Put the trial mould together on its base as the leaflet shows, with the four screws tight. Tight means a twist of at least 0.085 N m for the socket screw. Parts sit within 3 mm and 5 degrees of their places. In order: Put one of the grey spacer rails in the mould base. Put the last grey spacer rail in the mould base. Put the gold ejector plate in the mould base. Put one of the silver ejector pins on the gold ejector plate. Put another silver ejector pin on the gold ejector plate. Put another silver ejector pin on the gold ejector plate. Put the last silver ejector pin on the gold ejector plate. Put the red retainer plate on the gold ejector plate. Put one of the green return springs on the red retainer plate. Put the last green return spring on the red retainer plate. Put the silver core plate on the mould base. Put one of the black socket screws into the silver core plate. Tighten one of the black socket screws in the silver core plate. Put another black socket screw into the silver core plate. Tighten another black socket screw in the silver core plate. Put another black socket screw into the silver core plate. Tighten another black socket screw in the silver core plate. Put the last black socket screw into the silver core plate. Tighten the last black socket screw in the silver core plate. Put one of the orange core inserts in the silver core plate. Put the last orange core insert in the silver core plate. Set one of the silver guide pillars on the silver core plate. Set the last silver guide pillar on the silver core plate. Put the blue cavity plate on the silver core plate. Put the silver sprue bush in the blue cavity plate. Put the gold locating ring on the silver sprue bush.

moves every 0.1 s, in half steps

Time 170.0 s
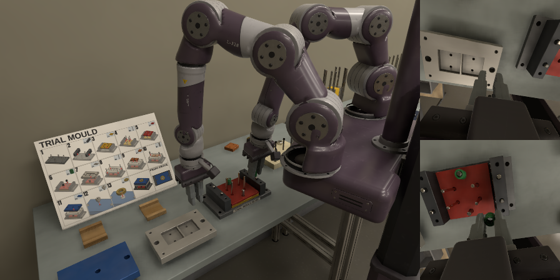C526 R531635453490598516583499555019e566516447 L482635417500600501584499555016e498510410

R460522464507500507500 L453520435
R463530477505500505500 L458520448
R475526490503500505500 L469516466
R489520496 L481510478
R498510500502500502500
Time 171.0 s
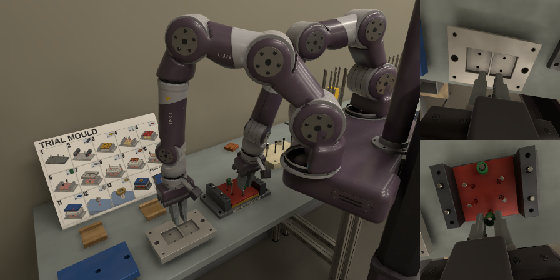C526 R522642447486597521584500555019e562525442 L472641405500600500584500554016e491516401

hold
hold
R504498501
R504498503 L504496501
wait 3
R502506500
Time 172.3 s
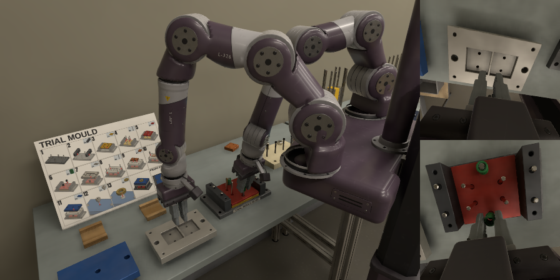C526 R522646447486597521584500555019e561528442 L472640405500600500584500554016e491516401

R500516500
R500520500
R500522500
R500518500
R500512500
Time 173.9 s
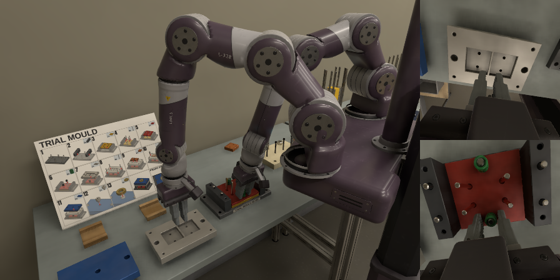C526 R522651447486597521584500555028e560533441 L472640405500600500584500554016e491516401

hold
R504490501 L502500500
R504478501500500502500 L502502502
R506462499 L502504502
R508448499500500500492 L502506500
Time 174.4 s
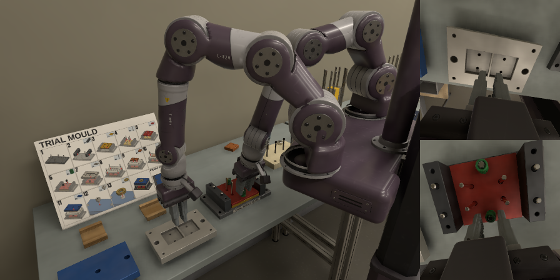C526 R522646447486597521584500555027e561529442 L472641406500600500584500554016e490517401

R515430505495500495500 L502506500
R524422514489500492500 L502506502
R538440537486500489500 L502508502
R550466560484500489500 L502510502
R556484573484500489500 L501510504
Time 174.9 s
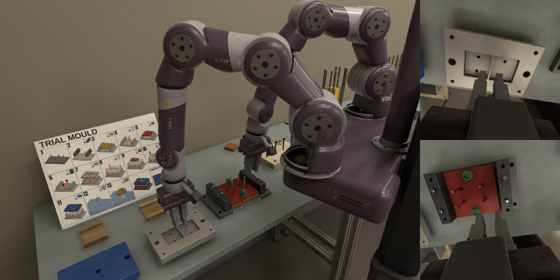C526 R531632456492599510583501555020e565513450 L471644406500600500584500554016e489519402

R556488577486500489500 L501510504
R551492582486500489500 L500510502
R546496587488500490500 L500512500
R541500588493500493500 L502512500
R539502590 L502512500
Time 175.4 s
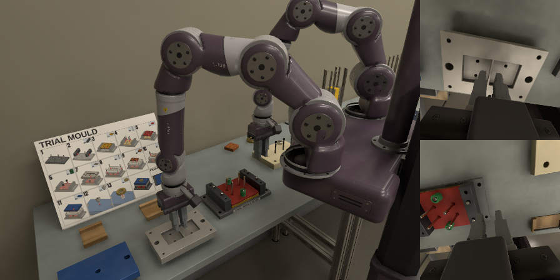C526 R542631478499600499583501555020e567508469 L471648406500600500584500554016e487522402

R537502590500500498500 L502510498
R535502591 L502510498
R534500593 L502510500
R534500593 L500510500
R533504591 L502508500
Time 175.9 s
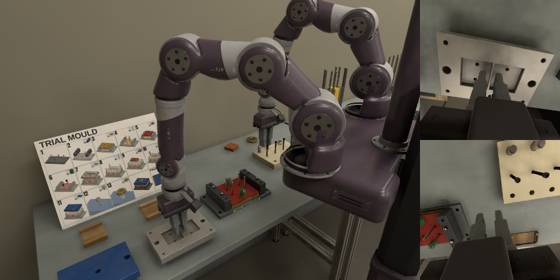C526 R551631502500600499583501555020e573509485 L471651406500600500584500554016e486525403

R531510587 L502508500
R526520574 L504506501
R520526560 L502506500
R513520541 L502506500
R508510524 L502506498
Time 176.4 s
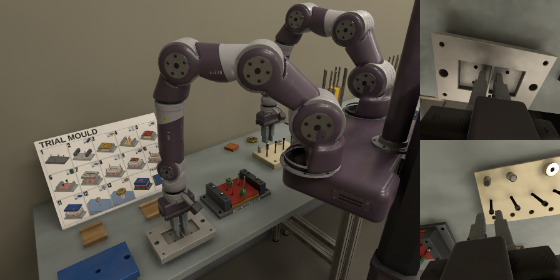C526 R555636517500600499583501555020e576515497 L471653407500600500584500554016e485528403

R504504511
L502500498
hold
hold
hold
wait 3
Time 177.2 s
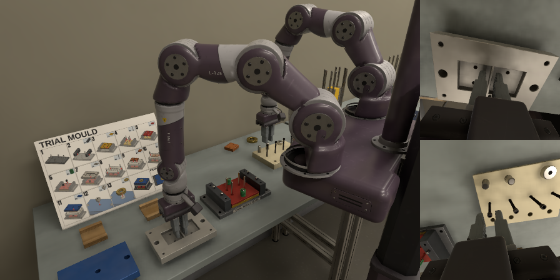C526 R556637518500600500583500555020e576516498 L471654406500600500584500554016e485528403

R501506496500500500503 L502500500
R501512494 L502500500500500500484
R503514496 L502500500
R502512498502500502495
R503514496
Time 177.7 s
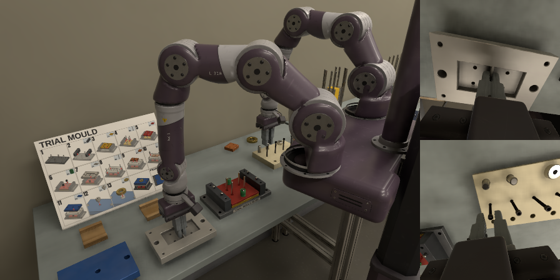C526 R556640517500600500583500555018e575518498 L471654407500600500584500554004e485528403

R503514494500500500500
hold
R502502500
hold
hold
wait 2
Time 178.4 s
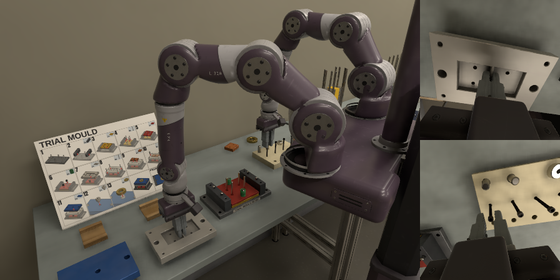C526 R556642517500600500583500555018e574519499 L471654407500600500584500554004e485528403

R502498500500500500496
hold
R504498501500500500496
R504500499500500500496
R502500498500500500497
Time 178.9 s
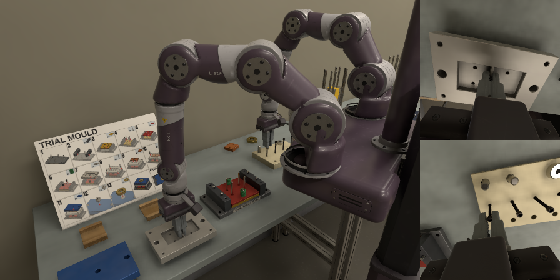C526 R556642517500600500583500555009e574519499 L471654407500600500584500554004e485528403

R500500498500500500497
R502500500
hold
hold
hold
R502494500 L502496500
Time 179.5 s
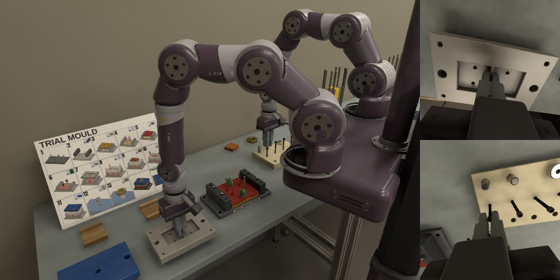C526 R556642517500600500583500555009e574519499 L471654407500600500584500554004e485528403

R502490498 L502494500
R502486498
R502484498 L502490498
R502476500 L504486499
R504468501 L502480500
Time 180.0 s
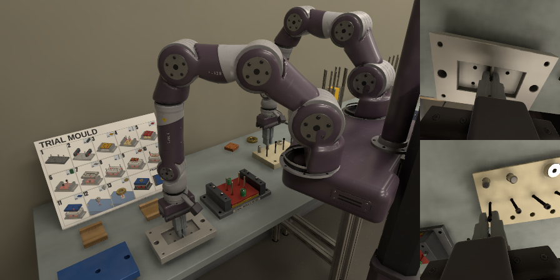C526 R556638517500600500583500555009e576516497 L471654406500600500584500554004e485528403

R504464501 L504478501
R504466501 L504478501
R504478499 L504478501
hold
hold
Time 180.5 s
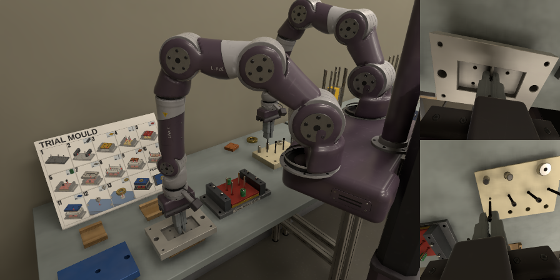C526 R556631517500600500583500555009e578511495 L471650407500600500584500554004e487525403

R502500500 L502492500
L502490500
R503498494500496502500 L504484501
R502498488500494502500 L506478503
R501498484500492500500 L507464505
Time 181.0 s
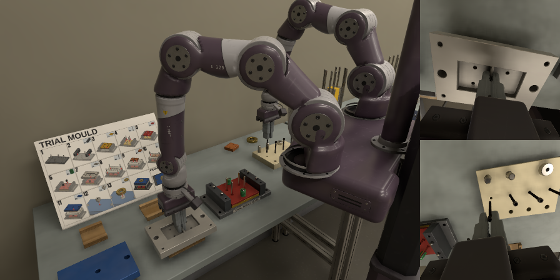C526 R555632516500600500582500557009e578511495 L471649407500600500584500554004e487523403

R501496482500490500500 L510452510
R501496474500486500500 L517442519
R498496467500484500500 L525440529
R498496463500482500500 L532444538
R499496461500480502500 L537450545
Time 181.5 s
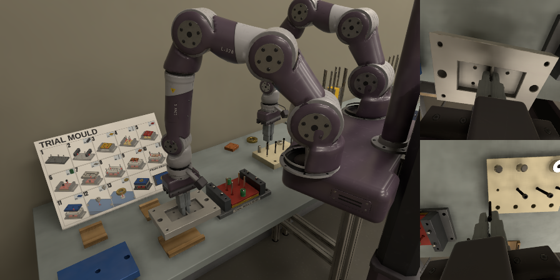C526 R554631509500600500574500567009e576510490 L476637413500600500584500554004e495512406

R500498464500480502500 L546466553
R503500462498480500500 L551478558
R503500462498480500500 L555484558
R505500460500480500500 L553486558
R507500459500480500500 L557490557
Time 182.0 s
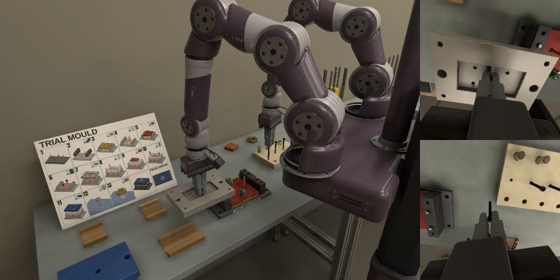C526 R554631499500600500561500580009e574508485 L488632428500600500584500554004e505507417

R505500458500480500500 L557494555
R505502460498480500500 L559494555
R505502462498482502500 L557492557
R505500462500482502500 L557494557
R505500460500480500500 L555494554
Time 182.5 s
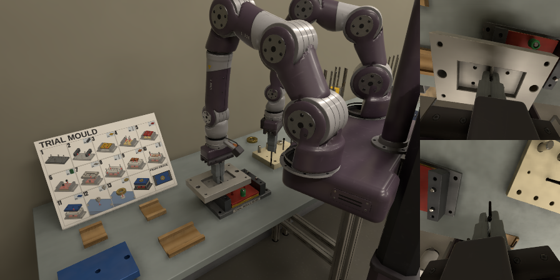C526 R555632488500600500545500589009e573507479 L502632443500600500584500554004e515507429

R505500460500480500500 L554496552
R505502462498482500500 L552496552
R504502468498486500500 L547496543
R504500476500488500500 L539498533
R503498482500492502500 L526498523
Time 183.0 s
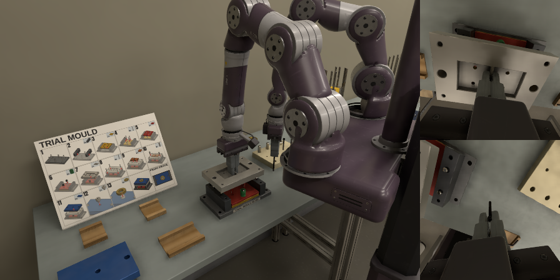C526 R555632480500600500532500595009e571507473 L515633455500600499584500554004e525509437

R503500484500494500500 L516496515
R502500490500496500500 L509494506
R501498494 L504494501
hold
hold
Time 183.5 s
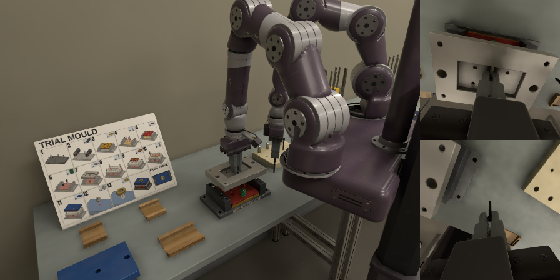C526 R555632478500600500529500596009e571507472 L517633457500600500584500554004e526509439

hold
hold
hold
L500492498
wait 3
L503498496
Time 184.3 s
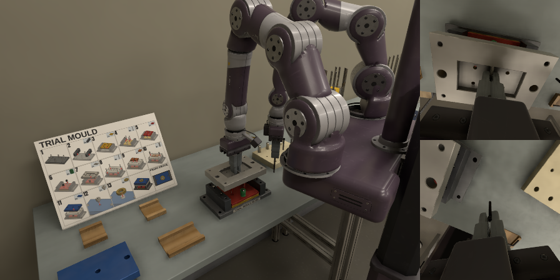C526 R555632478500600500529500596009e571507472 L516633457500600500584500554004e526509439

L501502496
L501504496
L500502498
hold
L502494498
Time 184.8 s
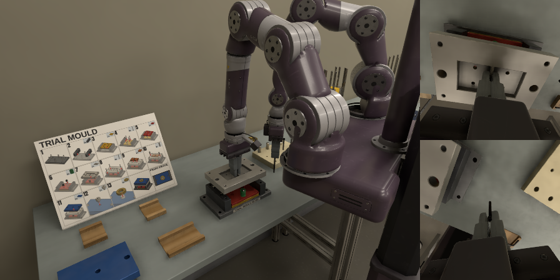C526 R555632478500600500529500596009e571507472 L516636456500600500584500554004e525511440

hold
hold
hold
L500494500
L502498500
L502500500
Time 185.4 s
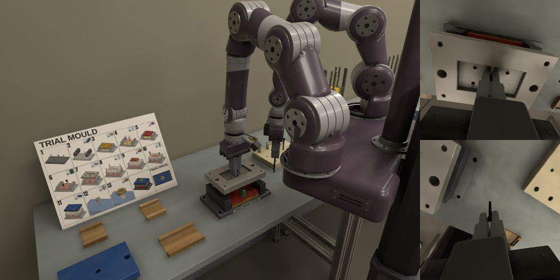C526 R555632478500600500529500596009e571507472 L516636456500600500584500554004e525512440

L502500498
L502500498
L502504498
L502504498
hold
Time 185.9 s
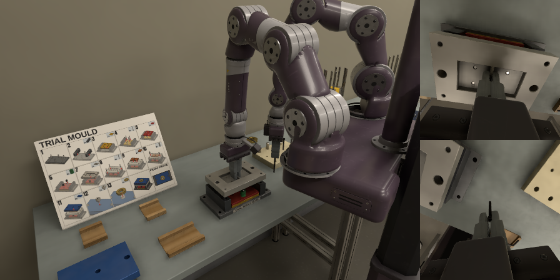C526 R555632478500600500529500596009e571507472 L516639456500600500584500554004e524514441

L502494498
hold
hold
L500496498502498500500
L500502498
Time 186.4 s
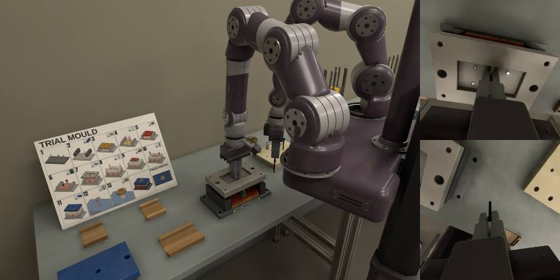C526 R556632478500600500529500596009e571507472 L516640456500600500584500554004e524514441

L502502498
L502500498
L502500498
L502500498
L500502498
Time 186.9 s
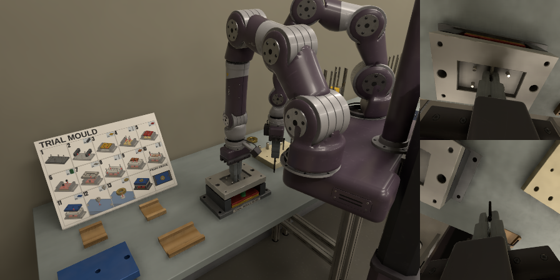C526 R556632478500600500529500596009e571507472 L516642456500600500584500554004e524516442

L500502498
L500500498
L500498498
hold
L500498498
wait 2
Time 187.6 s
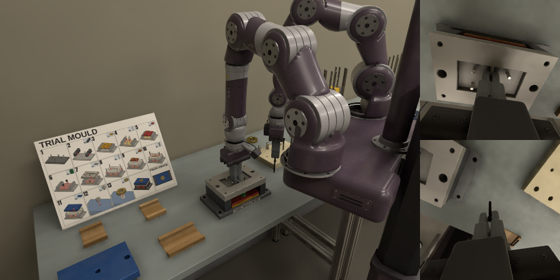C526 R556632478500600500529500596009e571507472 L516643456500600500584500554004e523518443

L500502498500500500515
L500502498500500500510
L500500498
L502498500
hold
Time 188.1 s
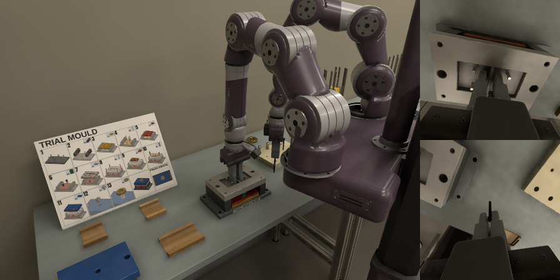C526 R556632478500600500529500596009e571507472 L516643456500600500584500554014e523518443

hold
hold
L501492496
L501482496
L501466496
L497454495502502500500
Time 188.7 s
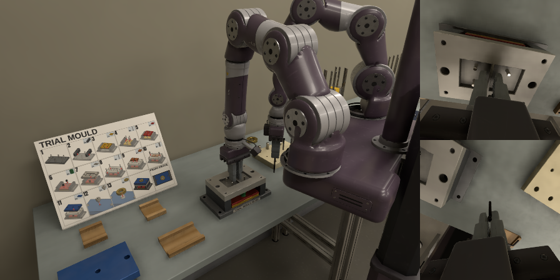C526 R556632478500600500529500596009e571507472 L516640456500600500584500554014e524514441

R501496496 L480452486506512501500
R499490494 L462458473510524502500
R494482489 L448472460512530502500
R491476484 L442482451512530500500
R489468482 L440488449512530500500
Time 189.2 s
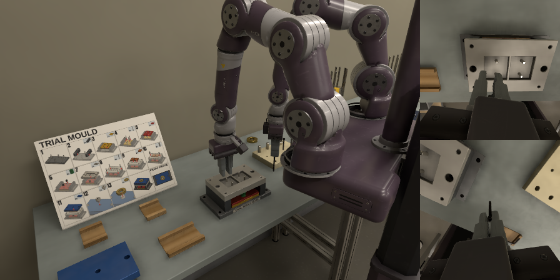C526 R554629476500600500529500596009e572505470 L506631449501600509593496537014e520507426

R489464482 L438490450512532502500
R487466480 L442490451512532502500
R484472475 L444490450512530502500
R481480470 L442492451512530502500
R478486466 L441494453512530502500
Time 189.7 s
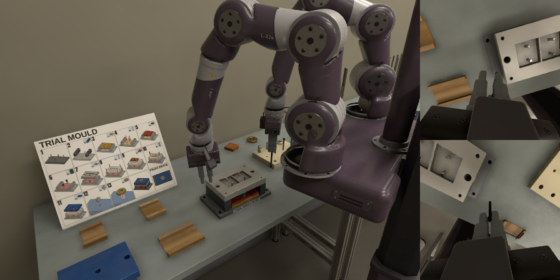C526 R550622470500600500529500596009e575500464 L490628436504598521599494509014e515510408

R476488463 L444494452512532502500
R476490463 L446496448512532502500
R476492465 L446496450512530502500
R475498467 L447496452512530502500
R477504470 L451496457512530502500
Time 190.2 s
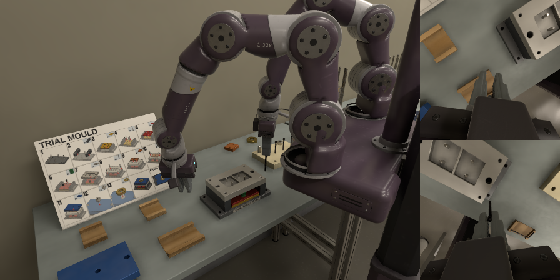C526 R543620461500600500529500596009e573500458 L475627424511595530598495480014e507516397

R478508476 L462496465512530502500
R485508483 L476496475514530502500
R492504488 L488498486512528502500
R499502494 L497498493508518501500
hold
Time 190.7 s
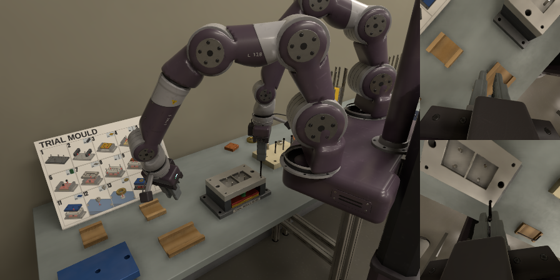C526 R539622456500600500529500596009e570502456 L468627418518591537590500456014e501520392

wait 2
R502498500
hold
R502498500
L504498503
hold
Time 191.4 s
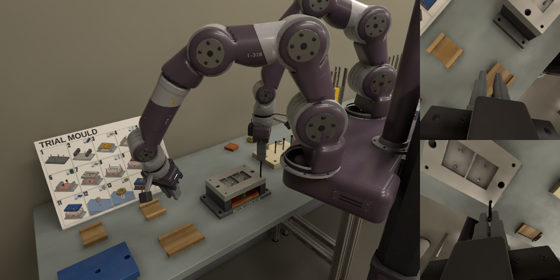C526 R539622456500600500529500596009e570502456 L468627418518591537590500456014e501521392

hold
hold
R504502501
R504504501
R504504503
